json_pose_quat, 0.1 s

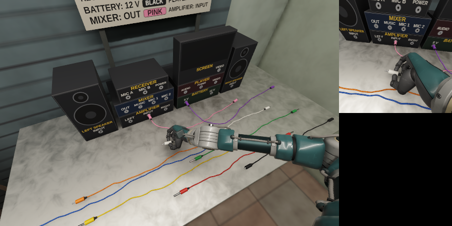R 483 -20 60, -10 52 -85, 98 19 0, 2, tips 18 33 107, 20 56 109, 7 45 63, -10 42 56, -22 41 51. Base. Camera 132 -8 651, 67 -3 -74, -5 -100 0
{"arm": {"position": [0.483, -0.020, 0.060], "rotation": [0.212, -0.612, -0.742, -0.174], "gripper": 0.002, "thumb": [0.018, 0.033, 0.107], "index": [0.020, 0.056, 0.109], "middle": [0.007, 0.045, 0.063], "ring": [-0.010, 0.042, 0.056], "little": [-0.022, 0.041, 0.051]}, "base": [0.000, 0.000, 0.000]}

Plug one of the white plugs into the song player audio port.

{"arm": {"position": [0.517, -0.045, 0.083], "rotation": [0.191, -0.693, -0.667, -0.197], "gripper": 0.000, "thumb": [0.019, 0.044, 0.101], "index": [0.020, 0.046, 0.102], "ring": [-0.011, 0.043, 0.056]}}
